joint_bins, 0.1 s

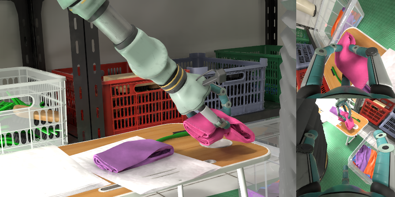R joints 10 43 -42 115 95 -48 66, 356 -54 455, 18 87 -46, 91 -32 -25, 142, tips 0 -82 147, 71 41 147, -71 41 147. L joints 38 63 -92 95 42 5 73, 421 274 346, 51 -57 -65, -86 -39 -33, 19, tips 0 18 146, 14 -9 145, -16 -8 145. Torso joints 30. Camera -608 178 594, 95 24 -19, 24 -97 -5

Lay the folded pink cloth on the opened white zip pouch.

128 128 128 128 128 128 128 255 128 128 128 128 128 128 128 128 128 128 128 128 128 128 128 128 7 128 126 128 127 128 127 128 128 128 128
